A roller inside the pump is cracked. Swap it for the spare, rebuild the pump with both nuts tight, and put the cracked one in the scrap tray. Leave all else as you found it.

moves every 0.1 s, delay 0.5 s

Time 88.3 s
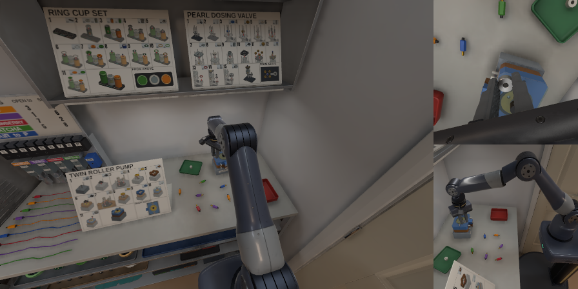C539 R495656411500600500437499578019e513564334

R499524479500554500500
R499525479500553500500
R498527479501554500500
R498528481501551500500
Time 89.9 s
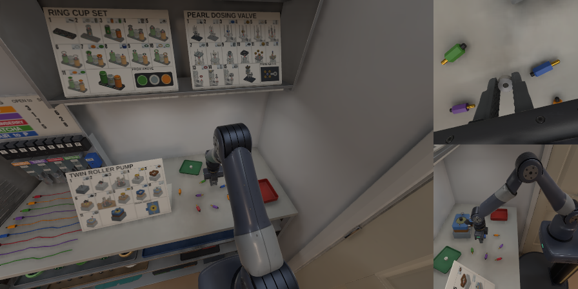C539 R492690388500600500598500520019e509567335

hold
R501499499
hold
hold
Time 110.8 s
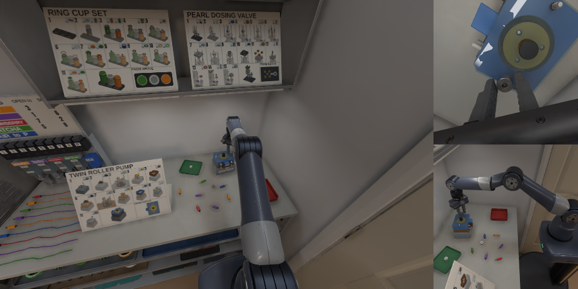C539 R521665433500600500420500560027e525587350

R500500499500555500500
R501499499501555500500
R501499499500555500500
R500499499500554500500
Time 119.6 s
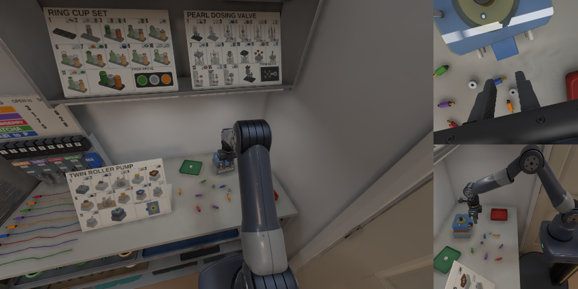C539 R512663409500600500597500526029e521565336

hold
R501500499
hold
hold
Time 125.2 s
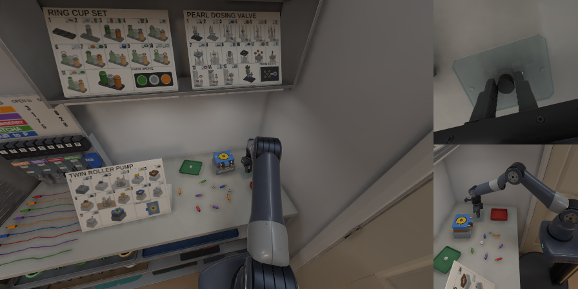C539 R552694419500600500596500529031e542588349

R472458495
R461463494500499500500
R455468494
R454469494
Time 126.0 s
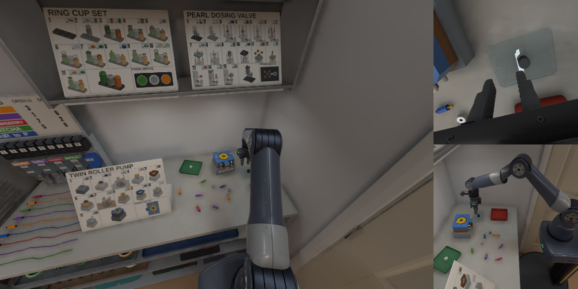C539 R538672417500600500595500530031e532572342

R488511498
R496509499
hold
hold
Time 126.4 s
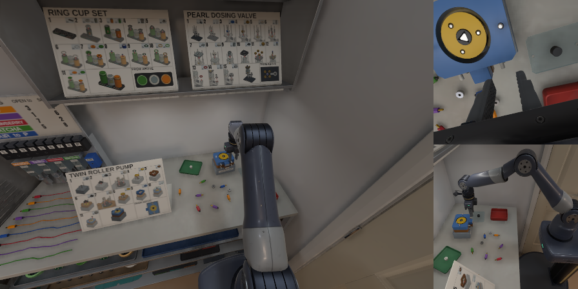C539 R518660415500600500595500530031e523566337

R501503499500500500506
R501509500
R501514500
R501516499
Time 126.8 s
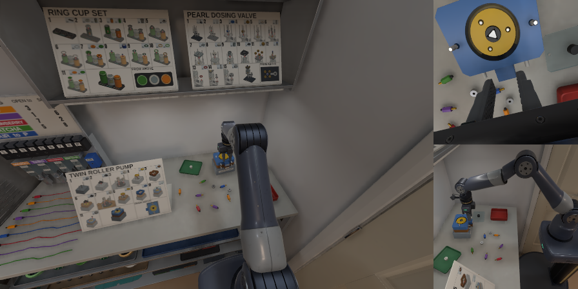C539 R513663414500600500595500530031e521567338

R501516498
R500514499
R500508500
hold
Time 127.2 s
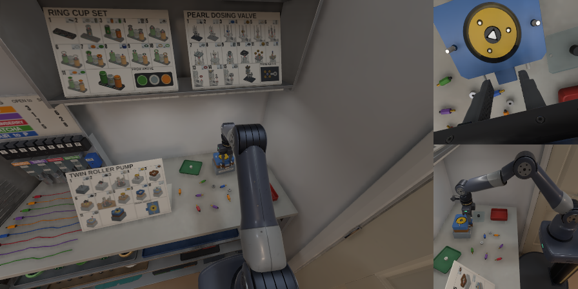C539 R513667414500600500595500530037e521569339

hold
hold
R501499499500501500462
hold
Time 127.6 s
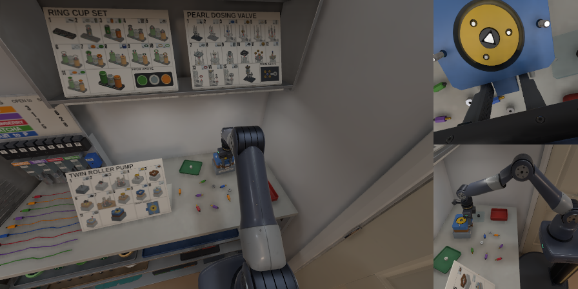C539 R513673414500600500595500530037e521571341

hold
hold
R500494499
R500485499
R500477499
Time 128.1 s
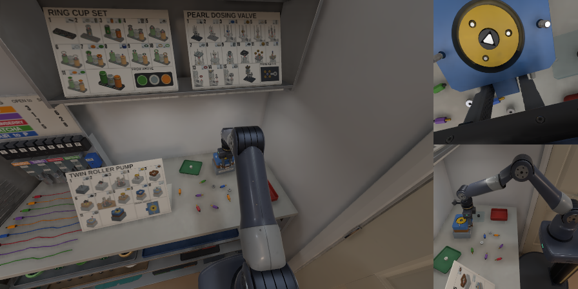C539 R513673414500600500596500529030e521571341

R500475499501500501500
R501474499
R503472499
R514475496
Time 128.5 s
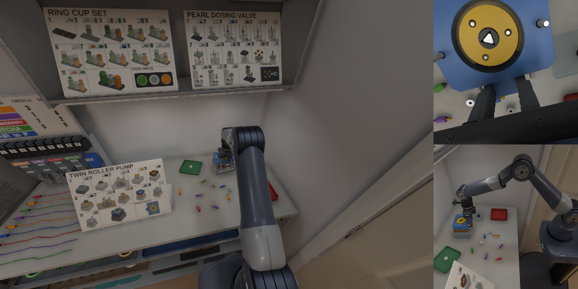C539 R513670414500600499596500529029e521570340

R534481492
R549490488
R554496487
R554504486
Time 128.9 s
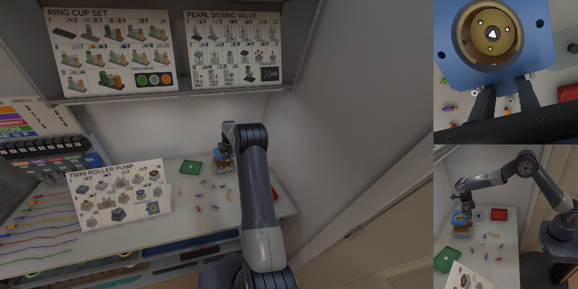C539 R513659414500600500596500529029e522566337

R553513487
R545525489
R534538491
R523546494
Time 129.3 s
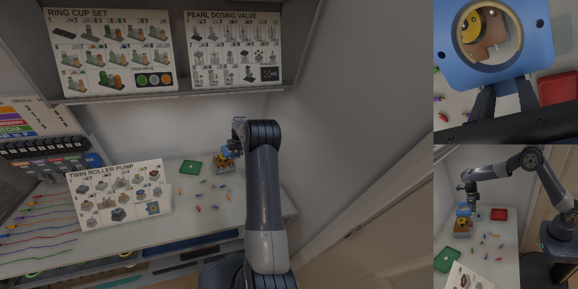C539 R532654410499600500596501529029e531560332

R516549496
R509545497
R504534498
R502520498
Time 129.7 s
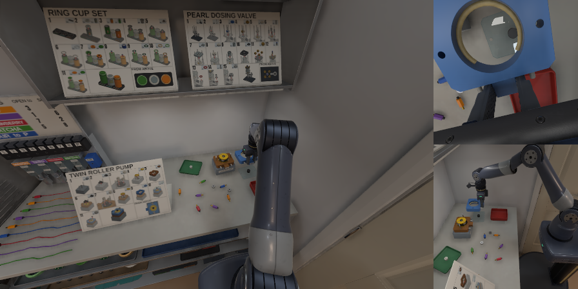C539 R551666405499600500596501529029e540563334

R501507499
hold
hold
hold
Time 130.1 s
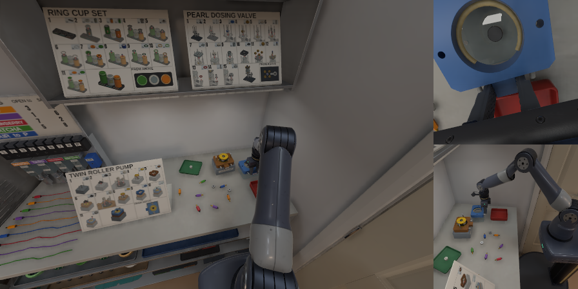C539 R556685404500600500596500529029e544572340

R499507499
R499515499501499500500
R499514499
R500508500
R500503500
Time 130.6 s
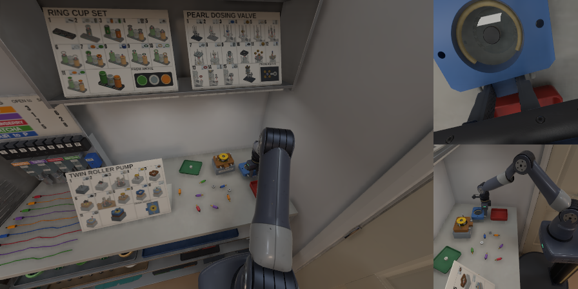C539 R557688404500600500596500529029e544573341

hold
hold
R500501498500500501510
R500501498500500501509
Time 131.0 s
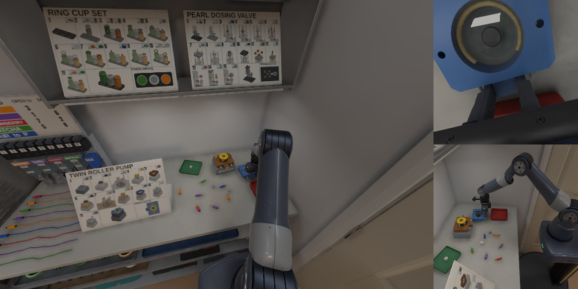C539 R556693404500600500595500530029e544577343

hold
R500499499500500500500
R500491499
R500477500
R495466501500496500500
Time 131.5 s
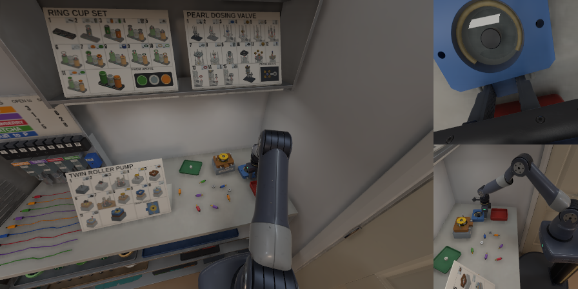C539 R556694404500600500595500530035e545577343

R485459505500489500500
R474460510500481500500
R465465514500474500500
R460469515500470500500
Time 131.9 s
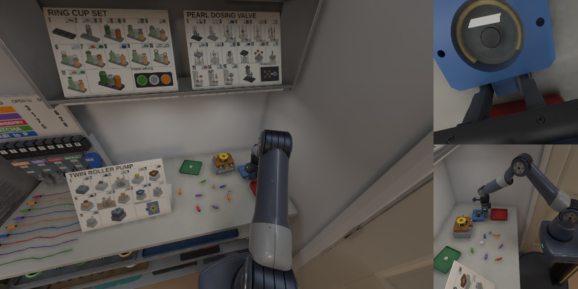C539 R556691404500600500595500530038e544574342

R458469517500468500500
R460471517500469500500
R461473516500470500500
R467482513500475501500
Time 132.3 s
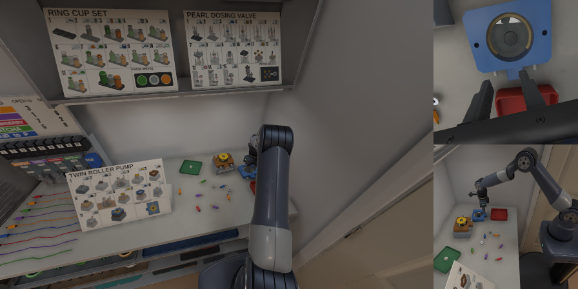C539 R548675408500600500587500550038e538567338

R479499508500484501500
R490507504500491500500
R496504500
R499500499
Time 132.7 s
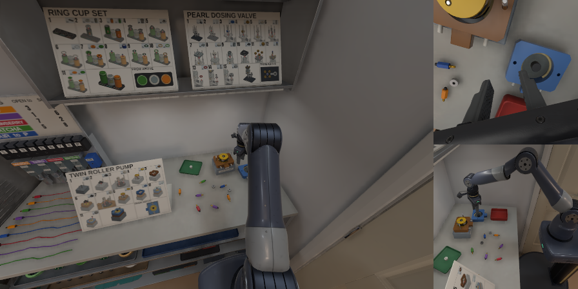C539 R530662416500600500554499584038e528567338

hold
hold
hold
R499499501500513500532
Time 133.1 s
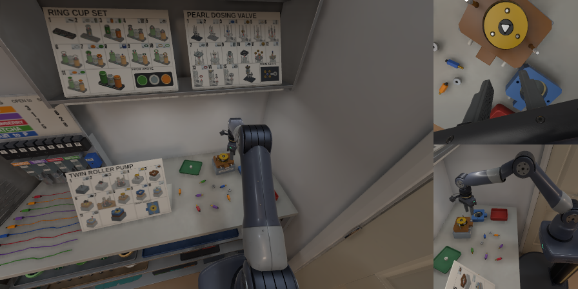C539 R521661419500600500534500594038e526570340

R496499502500528500500
R493499504500538500500
R493499505500546500500
R493500506500549500500
R492500505500550500500
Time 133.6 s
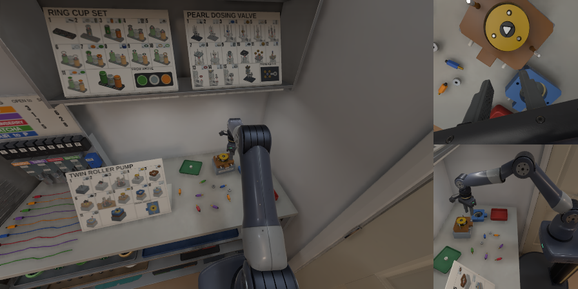C539 R521661419500600500537500593039e525570340

R492499505501550500500
R492499505501550500500
R492499506500550500500
R492499506500550500500
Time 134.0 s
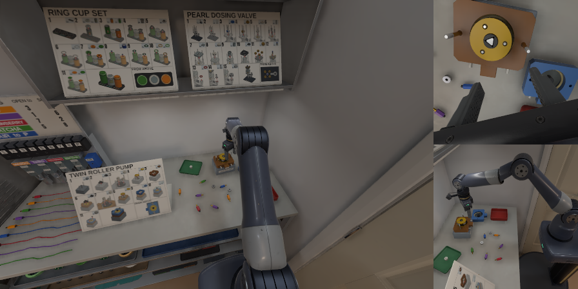C539 R518661421500600500584500555070e524573342

R492499506500550500500
R492500505500550500500
R492500505500550499500
R493500505500547499500
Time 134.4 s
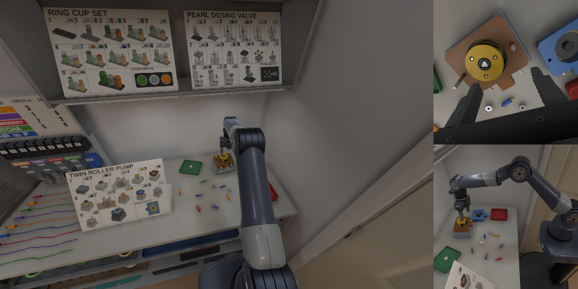C539 R515661424500600500598500482070e522576344

R494506504501536500500
R497512502501524500500
R499517500500512500500
R500519500500504500500
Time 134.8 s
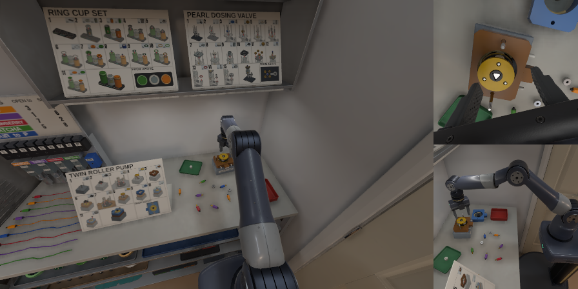C539 R511661427500600500559500419070e520579346

R500512499
hold
R501499499
hold
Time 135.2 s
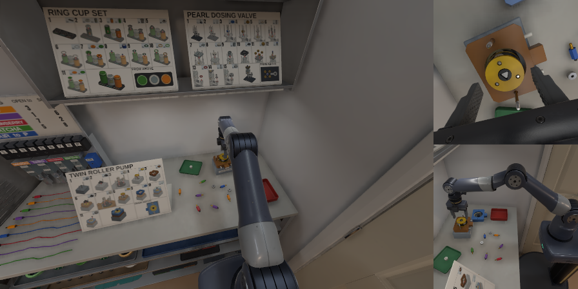C539 R509665428500600500514500401070e519583348

hold
hold
R501508500
R501516500
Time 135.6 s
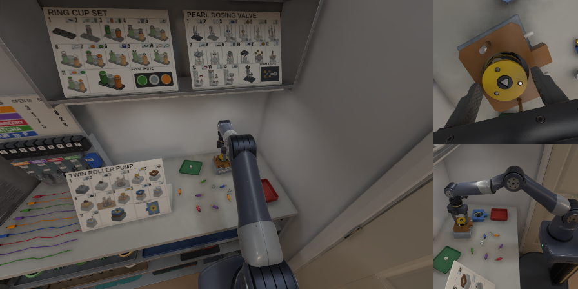C539 R509669429500600500513500401070e519584348

R500512499
R500503499
hold
hold
R501499499500500500482
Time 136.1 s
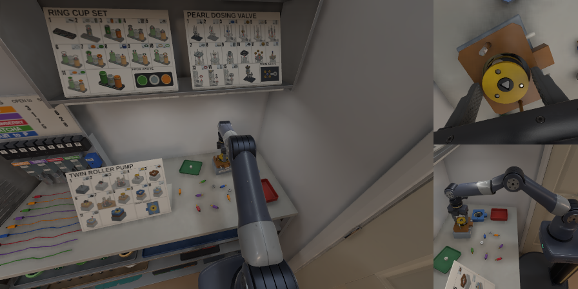C539 R509673429500600500513500401070e519586349

hold
hold
hold
hold
hold
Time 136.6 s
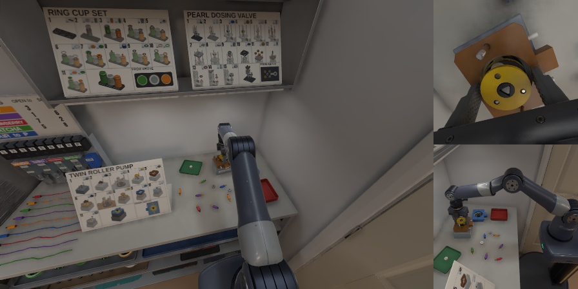C539 R509674429500600500513500401070e519587349

R500494499500500500490
R500483499
R501472499
R501465499
R507467488500490501500
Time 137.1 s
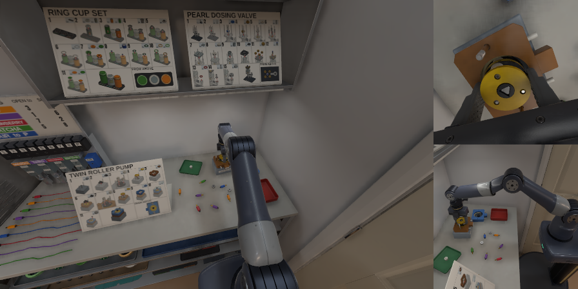C539 R509674429500600500513500401058e519587349

R518473469500471501500
R526487456500456500500
R527506453500449500500
R526524455499446500500
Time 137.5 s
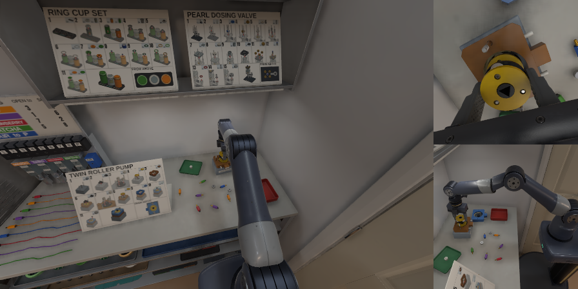C539 R509663429500600500513500401058e519582347

R524536460499445500500
R521545465500446500500
R518548469500449500500
R514546475500458500500
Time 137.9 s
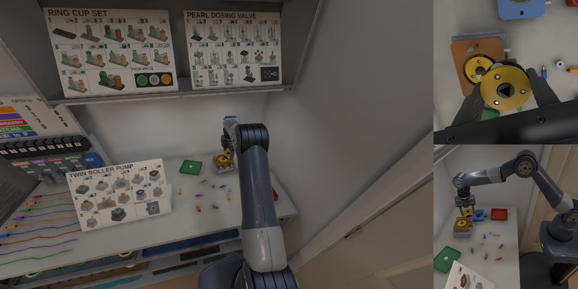C539 R518658413500600501566501425058e524564335

R508536486500476500500
R503524493500490500500
R501510497500496500500
hold
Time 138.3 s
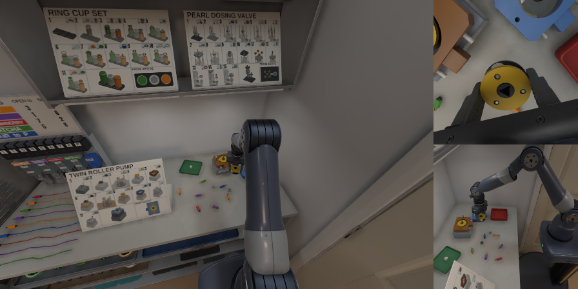C539 R528678397500600500600500497058e529562334

hold
hold
R500508500
R500518500
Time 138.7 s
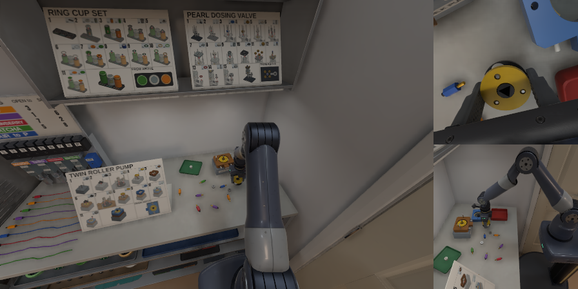C539 R530689393500600500598500520058e530566337

R500518500
R500510499
R500504499
hold
hold
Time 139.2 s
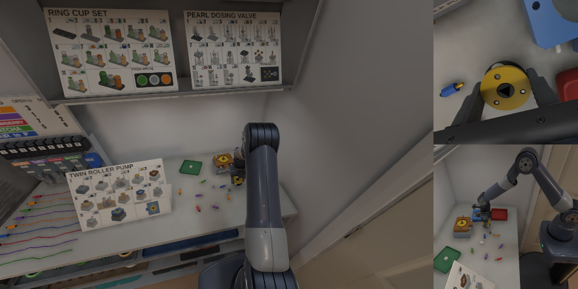C539 R530692394500600500598500520058e530569339

R501501499500500500512
hold
hold
hold
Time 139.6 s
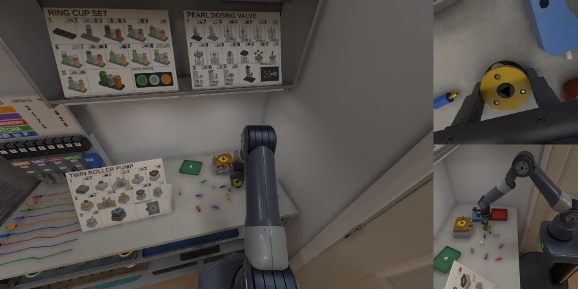C539 R530696394500600500598500520058e530570341

R500490499
R500474499
R496460504
R489452513500498500500
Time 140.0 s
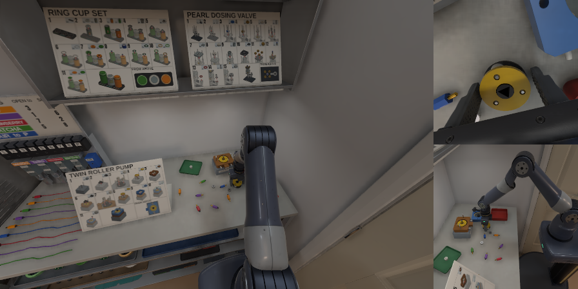C539 R530696394500600500598500520070e530571341

R482452522499497500500
R477454529499496500500
R475463532500495500500
R473474534500495500500
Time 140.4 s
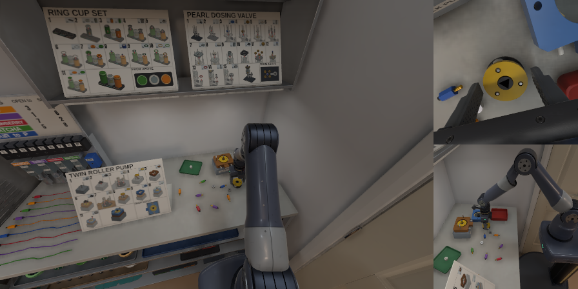C539 R529686395500600501598500520070e529565336

R478491527500496500500
R489512514
R497518504
R499510500
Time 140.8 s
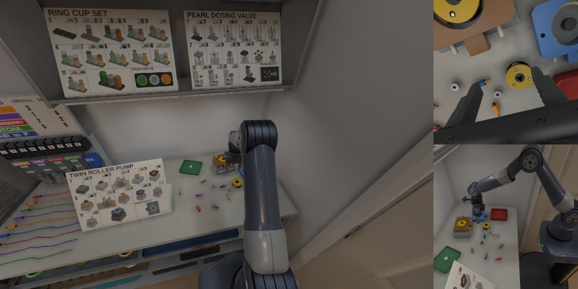C539 R520667406500600500597500526070e525563334

hold
hold
hold
R501501499500500501468
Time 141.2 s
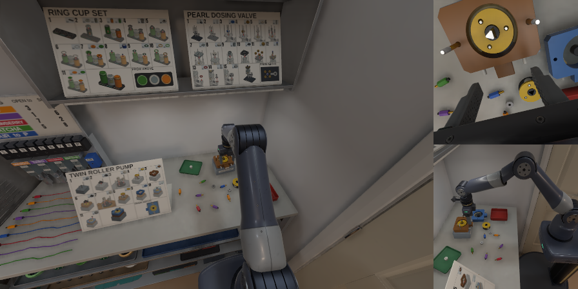C539 R513668414500600500596500530070e521570340

R501503499
R501504500
R500504500
R500507499
R500512499
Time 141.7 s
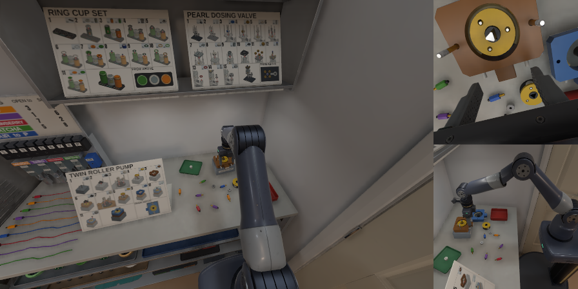C539 R513669414500600500596500530070e522570340

R501517499
R501519499
R501512499
hold
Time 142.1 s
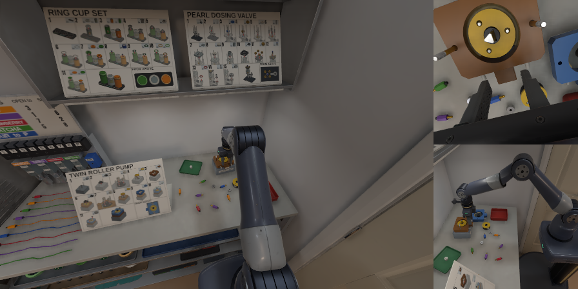C539 R513671414499600500596501530038e522571341

hold
hold
R500499499500500500462
hold
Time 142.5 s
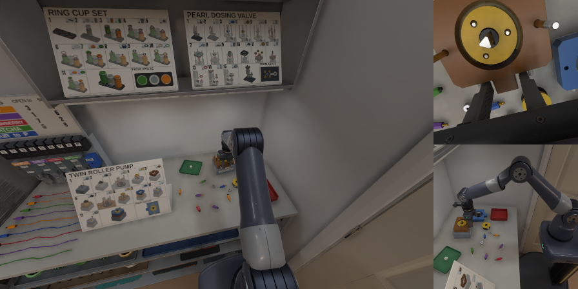C539 R513679414499600500596501530038e521575343

hold
hold
R500493499
R501484499
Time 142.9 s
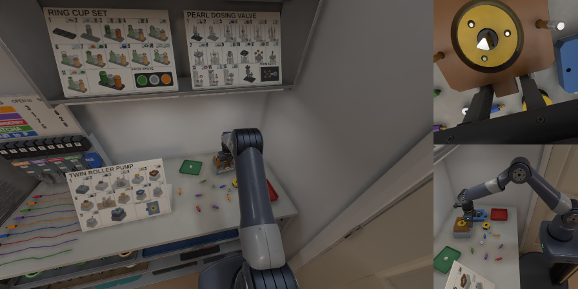C539 R513679414499600500596501530035e521575343

R501476500501501500500
R500473499
R500473499
R501473499
